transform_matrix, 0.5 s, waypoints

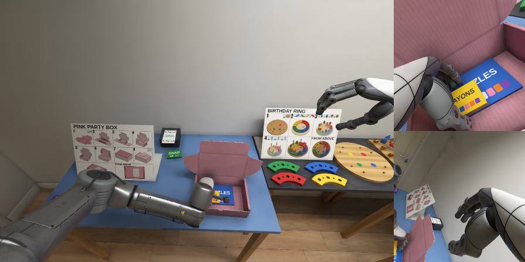R 487 -353 1329, 27 39 -88, 50 72 47, 48, tips 13 19 134, 25 83 135, 7 83 135, -11 84 131. L 534 -67 829, -1 -12 -99, -100 7 1, 71, tips 11 -7 134, 25 -94 136, 7 -94 135, -11 -95 131. Base. Head 0 41. Camera 139 -3 1591, 75 0 -66, 0 -100 0
right matrix: -0.821 0.502 0.272 0.487 0.571 0.724 0.386 -0.353 -0.004 0.472 -0.881 1.329; gripper: 0.048; thumb: 0.013 0.019 0.134; index: 0.025 0.083 0.135; middle: 0.007 0.083 0.135; ring: -0.011 0.084 0.131
left matrix: -0.071 -0.997 -0.013 0.534 -0.990 0.072 -0.117 -0.067 0.118 0.005 -0.993 0.829; gripper: 0.071; thumb: 0.011 -0.007 0.134; index: 0.025 -0.094 0.136; middle: 0.007 -0.094 0.135; ring: -0.011 -0.095 0.131
base: 0.000 0.000 0.000
head: 0.001 0.722

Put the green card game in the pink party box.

right matrix: -0.824 0.500 0.269 0.487 0.567 0.728 0.386 -0.354 -0.003 0.470 -0.883 1.329; thumb: 0.014 0.019 0.134
left matrix: -0.071 -0.997 -0.014 0.533 -0.990 0.072 -0.117 -0.067 0.118 0.005 -0.993 0.860; thumb: 0.012 -0.008 0.134; index: 0.025 -0.094 0.135
base: 0.000 0.000 -0.001
